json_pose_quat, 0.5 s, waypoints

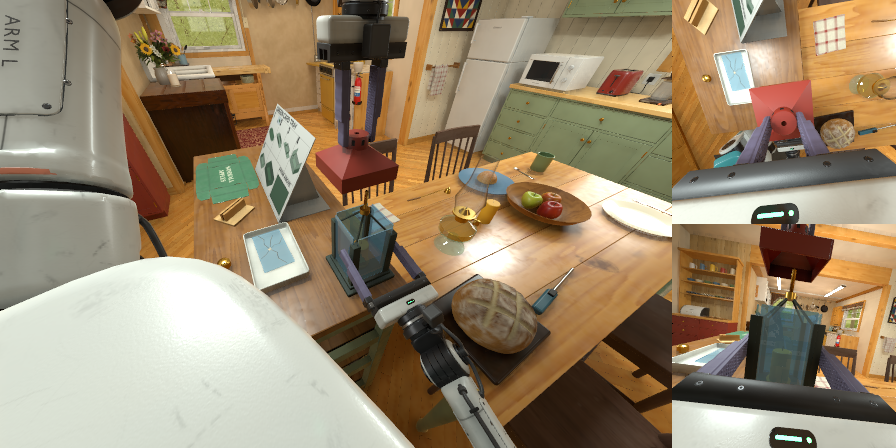R 439 259 110, 33 93 17, 94 -33 0, 112. L 460 331 346, 0 0 -100, 95 -33 0, 46. Base. Head 45 41. Camera 130 59 501, 53 53 -66, 70 -71 0
{"right": {"position": [0.439, 0.259, 0.110], "rotation": [0.442, -0.525, -0.371, -0.625], "gripper": 0.112}, "left": {"position": [0.460, 0.331, 0.346], "rotation": [0.001, -0.814, -0.580, 0.001], "gripper": 0.046}, "base": [0.000, 0.000, 0.000], "head": [0.780, 0.722]}

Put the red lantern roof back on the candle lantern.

{"right": {"rotation": [0.442, -0.525, -0.372, -0.625], "gripper": 0.105}, "left": {"position": [0.449, 0.287, 0.343], "rotation": [-0.001, -0.815, -0.580, 0.002], "gripper": 0.036}, "head": [0.779, 0.721]}
